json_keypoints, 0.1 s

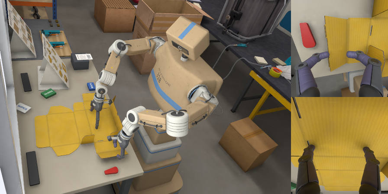R 465 -79 815, 9 0 -100, 7 100 1, 126, tips 0 -76 146, 0 74 147. L 432 211 847, 13 -14 -98, -7 -99 13, 42, tips 0 25 130, 0 -33 133. Base. Camera 862 961 1942, -44 -64 -62, -89 41 21
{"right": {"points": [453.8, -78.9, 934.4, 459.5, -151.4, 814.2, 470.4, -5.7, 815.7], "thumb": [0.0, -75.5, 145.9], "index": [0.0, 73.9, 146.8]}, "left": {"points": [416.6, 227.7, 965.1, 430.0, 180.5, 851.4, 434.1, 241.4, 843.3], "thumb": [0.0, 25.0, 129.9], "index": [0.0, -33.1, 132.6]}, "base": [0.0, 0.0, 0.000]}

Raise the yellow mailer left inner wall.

{"right": {"points": [452.0, -78.9, 918.2, 457.3, -148.5, 798.6, 467.3, -11.0, 798.6], "thumb": [0.0, -61.9, 150.6], "index": [0.0, 51.5, 153.2]}, "left": {"points": [417.8, 203.2, 971.8, 431.5, 161.6, 857.6, 434.9, 208.8, 850.8], "thumb": [0.0, 25.2, 130.3], "index": [0.0, -15.1, 126.6]}}
